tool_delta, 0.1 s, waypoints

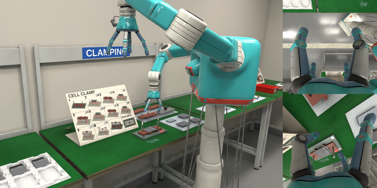R 87 491 1503, 0 100 0, 81 0 -59, 71, tips 0 -43 123, 93 0 111, 0 42 123, -93 0 111. L -50 76 908, 0 100 0, 7 0 100, 126, tips 0 73 123, 73 0 123, 0 -73 123, -73 0 123. Base. Camera 614, 0 25 97, 100 -2 0

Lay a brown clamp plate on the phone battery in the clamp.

R557447504500500520501t500501500i503500497m500500500r497500497 L500500500500500500500 B500500500
